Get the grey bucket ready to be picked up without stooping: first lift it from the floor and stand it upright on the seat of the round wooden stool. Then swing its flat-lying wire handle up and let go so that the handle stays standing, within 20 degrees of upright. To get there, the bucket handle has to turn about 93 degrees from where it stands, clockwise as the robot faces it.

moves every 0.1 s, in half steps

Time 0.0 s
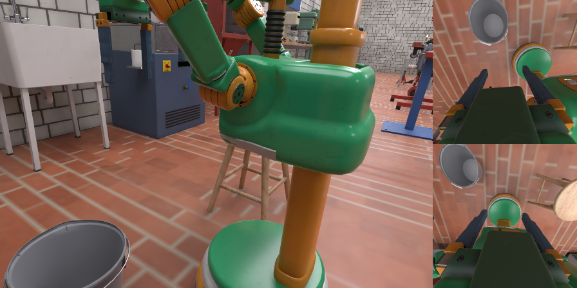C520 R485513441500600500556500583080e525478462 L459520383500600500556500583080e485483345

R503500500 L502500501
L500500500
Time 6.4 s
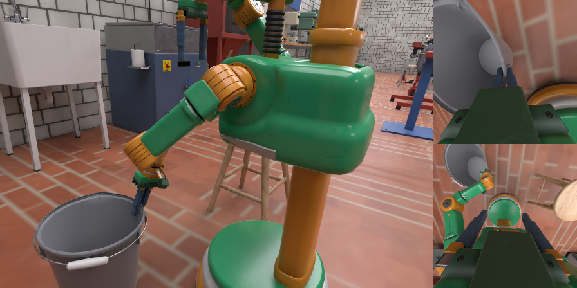C520 R485513441501600500556499583080e525477461 L446631426468594493570529566009e465558381

L588504567498528499500
L589502565500528500500e525514553
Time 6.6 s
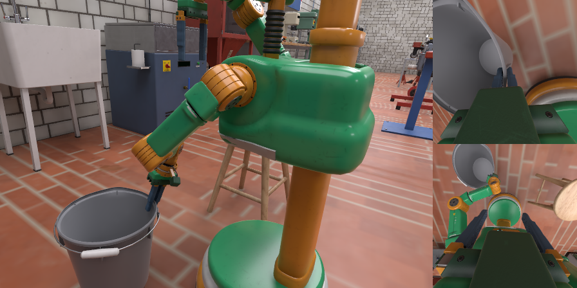C520 R485513441501600500556500583080e525477461 L453632432467594496575528560009e468560386

L589498565500528500500
L586498565500528500500
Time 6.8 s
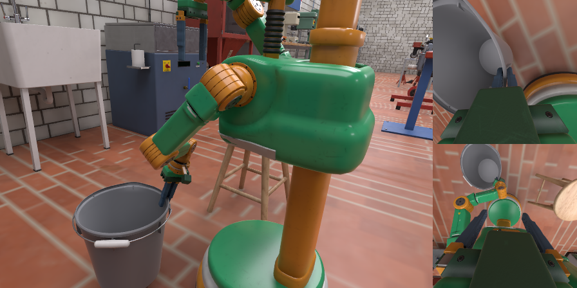C520 R485513441501600500556499583080e525477461 L465632440468595501582528550009e471561391

L586502563498528499500
L575516554500524500500
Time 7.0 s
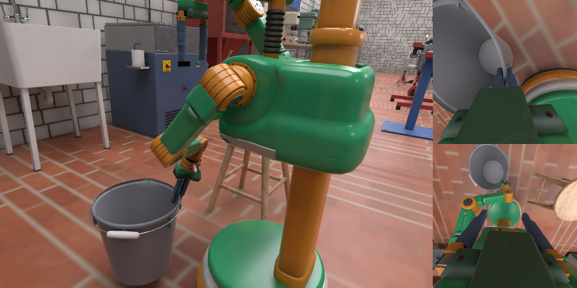C520 R485513441501600500556499583080e525477461 L472632445468595503586527543009e475563397

L559530541500518500500
L533542523500510500500
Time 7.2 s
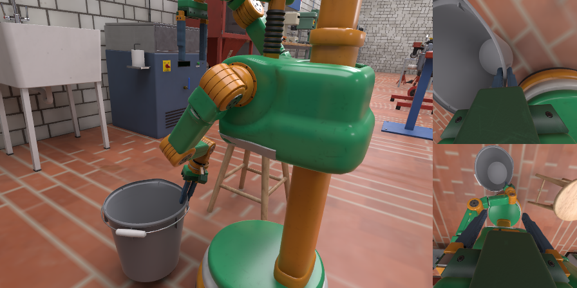C520 R485513441501600500556500583080e525477461 L478636450469595506589527537009e480564401

L512548507499504502500
L501538498
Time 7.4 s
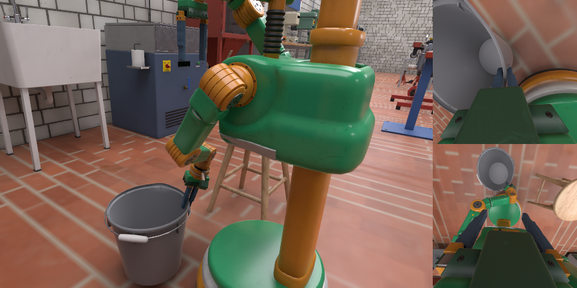C520 R485513441501600500556500583080e525477461 L480643451470595506590526535009e483565403

L498520499
L498508499
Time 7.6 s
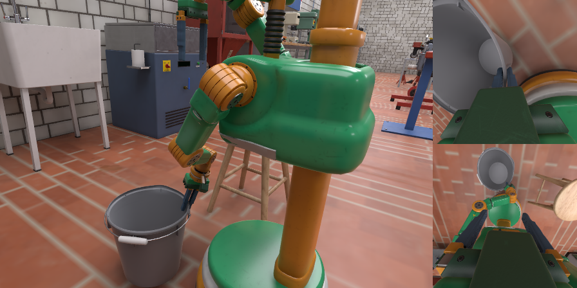C520 R485513441500600500556500583080e525477461 L480645451469595506590527535009e485565403

hold
hold
L500498500500500500500
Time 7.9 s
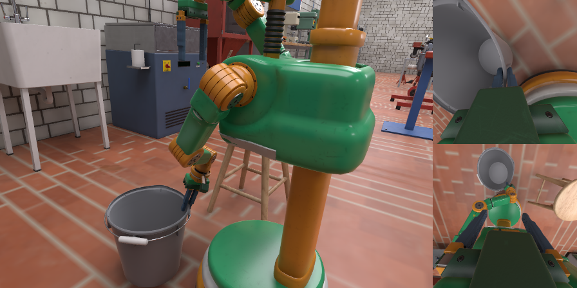C520 R485513441501600500556500583080e525477461 L480645451469595506590527536009e485565404

hold
hold
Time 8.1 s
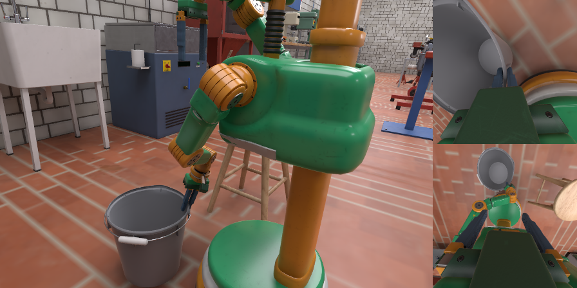C520 R485513441501600500556500583080e525477461 L480644451469595506590527536009e485565404

hold
R504514508499502502500 L501498498500500500540
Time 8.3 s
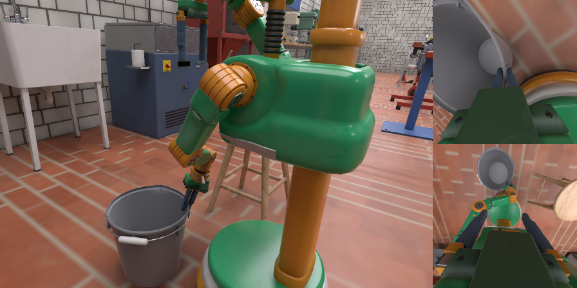C520 R485513441500600500556500583080e525477461 L480644451469595506590526536009e485565404

R510532520497504500497 L500500500500500500540
R517554539494508501500 L500500500499500502540
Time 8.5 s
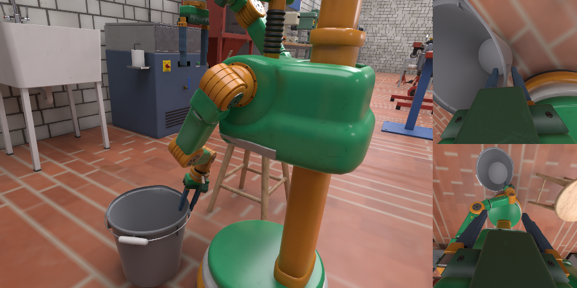C520 R486516443500600499557501582079e526477467 L480644451470595506590526536029e485565403

R522572553492510501495 L503496500499500502535
R524582557492512501500 L508474499
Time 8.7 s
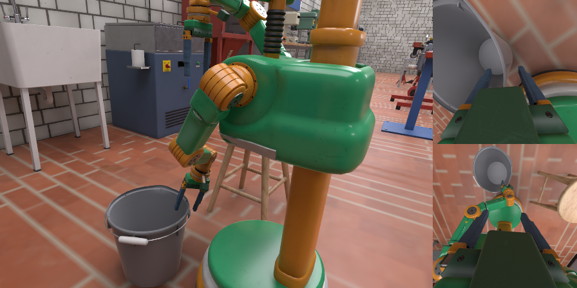C520 R489527450499600495561505579074e530479477 L480643451469595506590527536064e485565404

R525582553492512501500e537530575 L512448497
R525580553492510501500 L514426496499500502500
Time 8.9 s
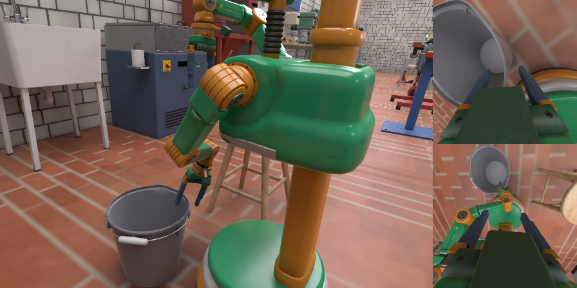C520 R491536456498600491565508576074e534483486 L482636451469595506590527535064e483565402

R526582554493510499495 L508414493
R525582555493512499500 L485422473
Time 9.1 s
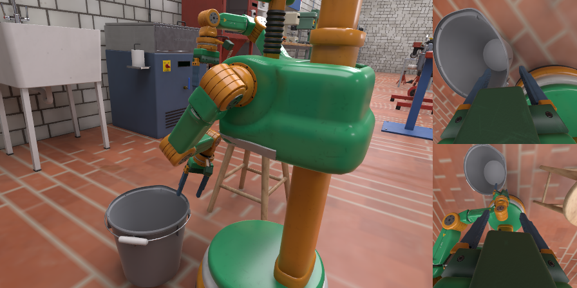C520 R494545462497599488568511573069e539488493 L482627450469595507590527535064e480564401

R523582551494512501500e540544547 L462440447
R518590548494512501500 L448456431
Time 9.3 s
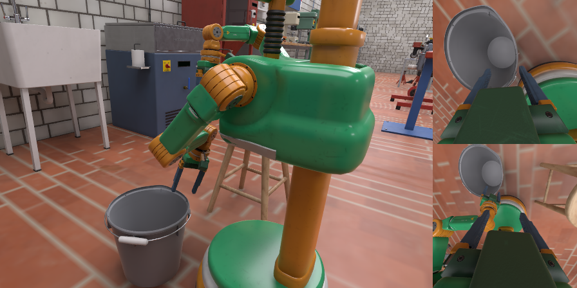C520 R495552467496599485570513570069e543493499 L479622446469595507590527535064e474563396

R512596540492512501496 L441468423e447476428
R505600529492514501500 L437472422
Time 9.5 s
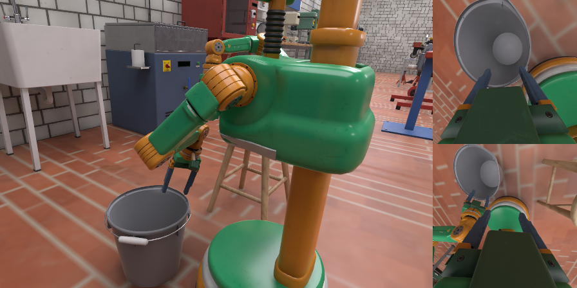C520 R497566472494598480574517565065e547499503 L471617436469595507590527535064e468560388

R501602518492514501500 L435474421
R493604505493514502500e489544511 L432474418
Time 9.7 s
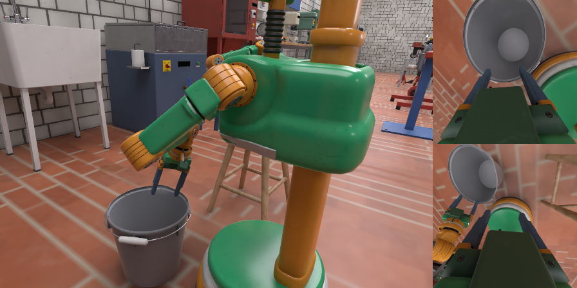C520 R497574473494597477577519561065e547505506 L466615429469595507590527535064e464557378

R485602493493514502500 L432474418
R478600480493514502500 L435474418
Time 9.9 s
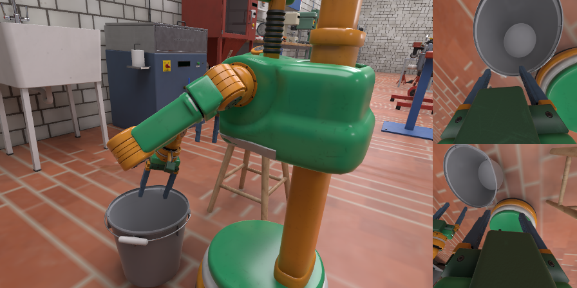C520 R495589472492596474580522555065e545510506 L457611419469595507590527535064e461552368

R471596469492514504503 L436474419
R464588462492514504500 L435474421
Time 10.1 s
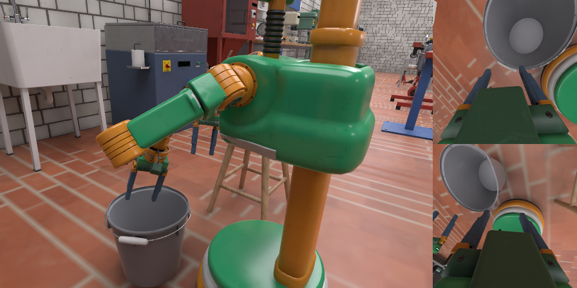C520 R492599468490595471583524550068e540516506 L450609410469595507590527535064e461546359

R462584457492514504496 L435474424
R462586455492514504500e445554472 L445478434
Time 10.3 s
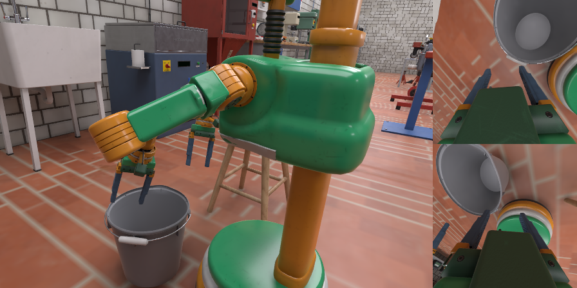C520 R488609463488594468585526545064e534522504 L443606402469595506590527535064e462539350

R465582457493512505500 L460482448
R469572462493510505500 L478490470
